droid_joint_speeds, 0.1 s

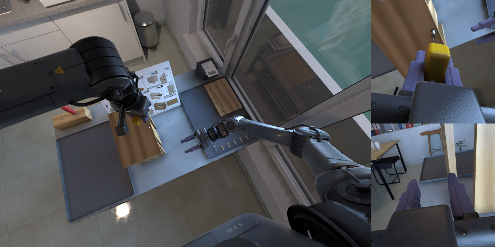R joints 19 39 -63 73 -37 55 6, 345 -79 197, 1 100 1, 100 -1 0, 43. L joints 113 14 -113 102 -69 18 141, 456 39 453, 0 0 -100, -59 -81 0, 26. Torso joints 658. Base. Camera 209 -21 963, 30 -13 -94, -40 -92 0

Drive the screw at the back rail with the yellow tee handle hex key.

[0.11, -0.38, 0.03, -0.19, 0.06, -0.27, 0.13, 0.55, -0.04, -0.03, -0.03, -0.02, 0.03, -0.04, -0.12, 1.00, 0.000, 0.000, 0.000, 0.00]
